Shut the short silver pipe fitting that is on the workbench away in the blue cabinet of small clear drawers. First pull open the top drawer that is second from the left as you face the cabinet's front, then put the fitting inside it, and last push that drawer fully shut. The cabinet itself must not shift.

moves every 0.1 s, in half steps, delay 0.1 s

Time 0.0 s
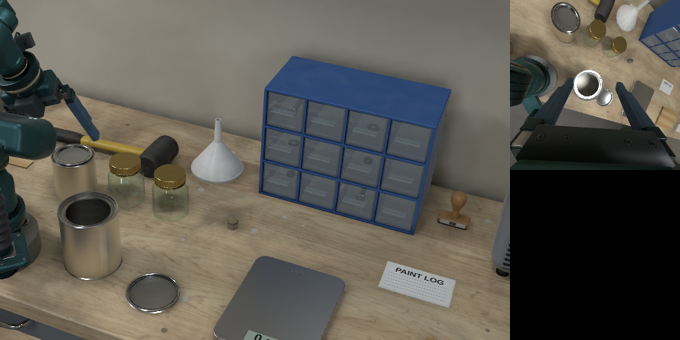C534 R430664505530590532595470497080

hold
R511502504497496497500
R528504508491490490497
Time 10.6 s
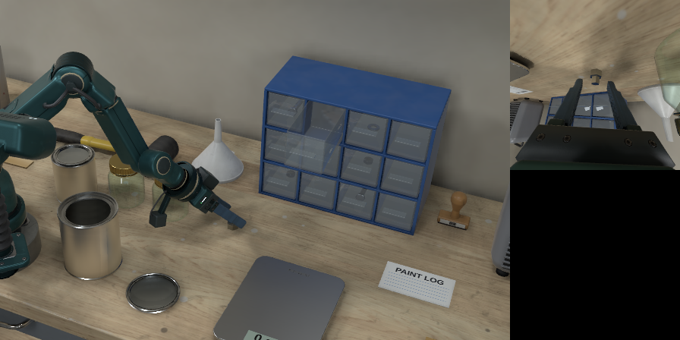C534 R499718530557573538445500583045

R500500500500500500469
hold
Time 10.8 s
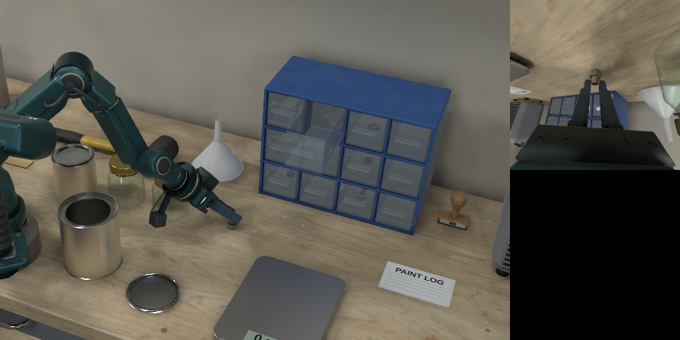C534 R499718530557573538445500583014

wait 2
R500476500498504499500
R501450498497508495500
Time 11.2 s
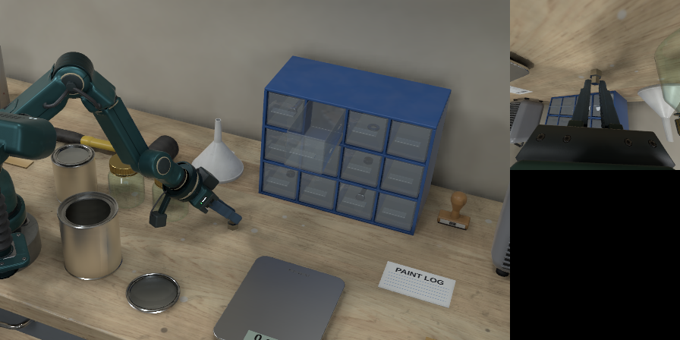C534 R499718530557573537445500584014

R503414497494512491500
R503386497495516487500
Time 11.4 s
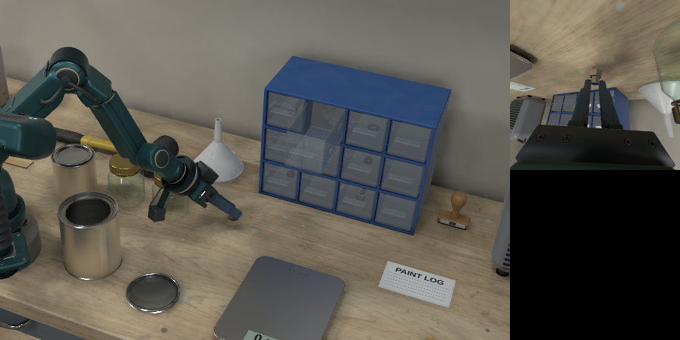C534 R499714529559573535447502585014

R503366497496520484500
R505356497502522481500
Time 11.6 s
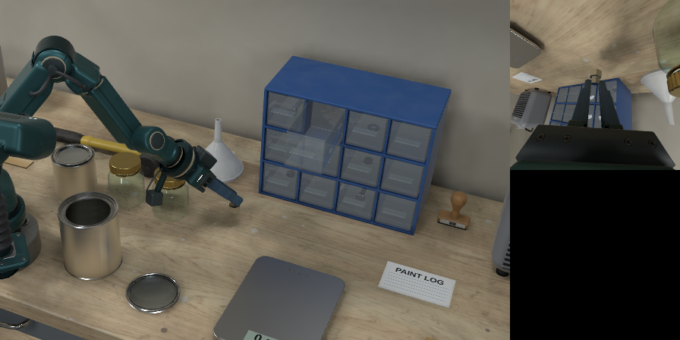C534 R499705529563571531451505587014

R505350497506524480500
R507348496510524479500
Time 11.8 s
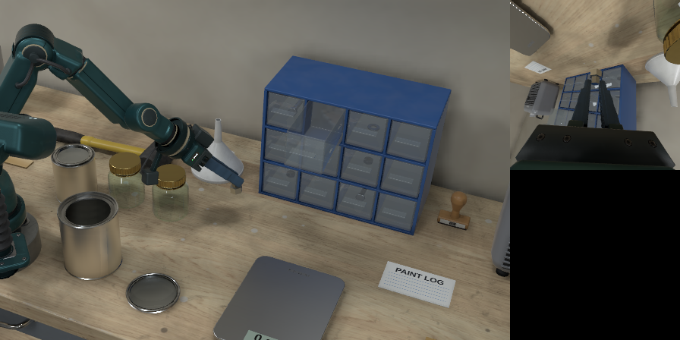C534 R500693529568568527457507590014

R513348495513528478500
R523350495518528479500
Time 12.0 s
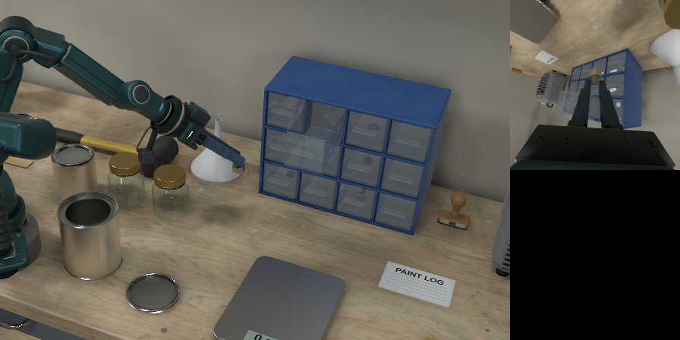C534 R501678529575562523465507594014

R542356496523532484500
R561370498528534489500
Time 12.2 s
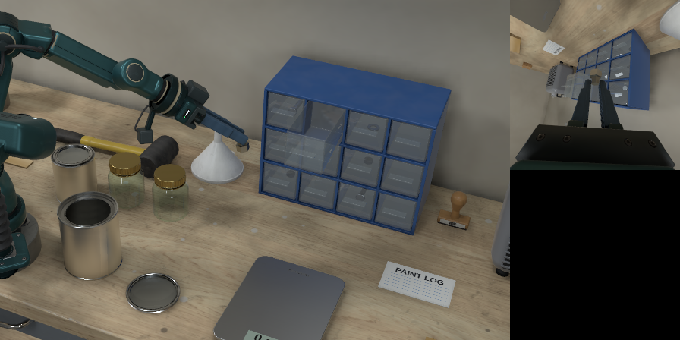C534 R502669528579558521472505596014

R579398502530534495500
R593426503530532497500
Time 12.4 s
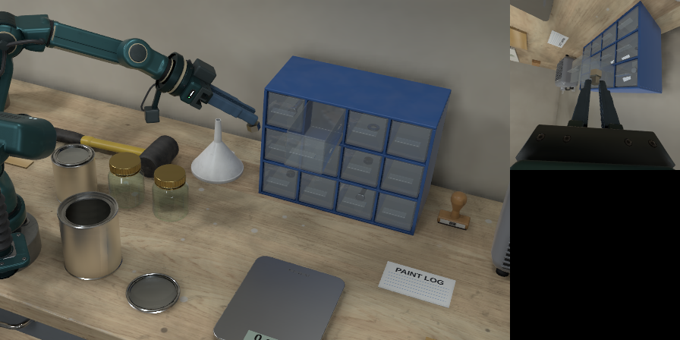C534 R507659528582554517481498598014

R597458504528528498500
R599482504526524498500
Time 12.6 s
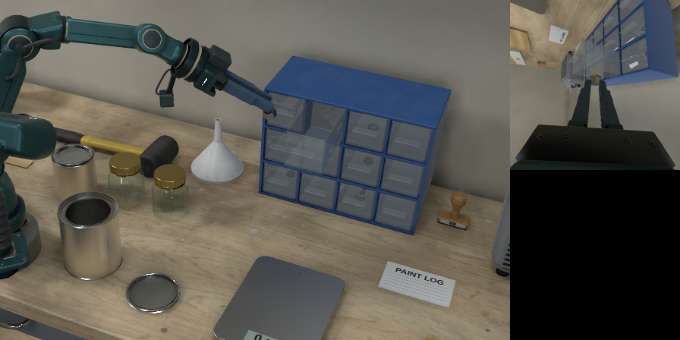C534 R517653529584553514492488599014

R595502503524522498500
R583510503522518497500
